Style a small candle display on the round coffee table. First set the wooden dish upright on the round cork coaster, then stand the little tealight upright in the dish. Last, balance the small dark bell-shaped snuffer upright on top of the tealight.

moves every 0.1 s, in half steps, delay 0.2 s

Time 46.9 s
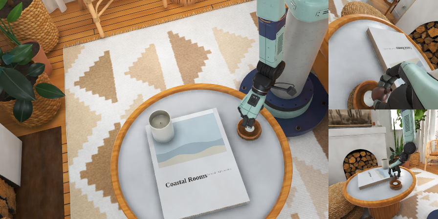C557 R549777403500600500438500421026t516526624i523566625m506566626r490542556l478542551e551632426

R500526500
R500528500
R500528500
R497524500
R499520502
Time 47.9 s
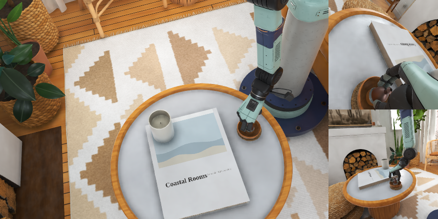C557 R549785403500600500438499421026t516526624i523566625m506566626r490542556l478542551e550640426

R500502500
R501504498
R501506498
R503506500
R502506501
R502506501
R500506500
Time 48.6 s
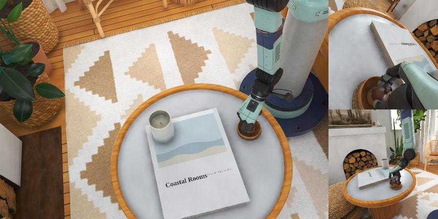C557 R549787403500600500438500421026t516526624i523566625m506566626r490542556l478542551e550641425

Rt500507498r500501499
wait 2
Rt500504500i500498500m500498500
Rt500501500i500501500m500501500r500499500
Rt500498500i500503500m500503500
Rt500497500i500504500m500504500
R500502500
Rt500499500i500502500m500503500r500500501l500500501
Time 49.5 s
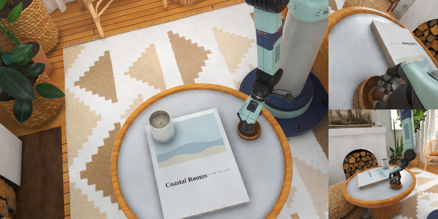C557 R549787403500600500438500421030t515523624i524568625m506569626r490542556l478542551e550642425

Rt500494500i500508500m500508500r500499504l500499504
Rr500499507l501497504
Rm500505500l500499504
Rr500499504
Rr500499503l500500502
Rr500500502
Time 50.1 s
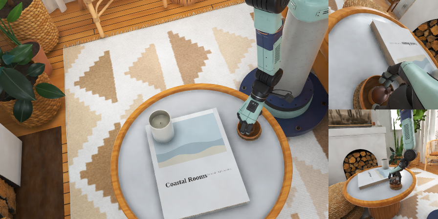C557 R549787403500600500438499421046t515517624i524577625m507577626r490541562l478540555e550642425

Rr500500502l500500502
Rl500500502
Rr500500501
Rl501499502
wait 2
R500496500
R499492502
R499484502
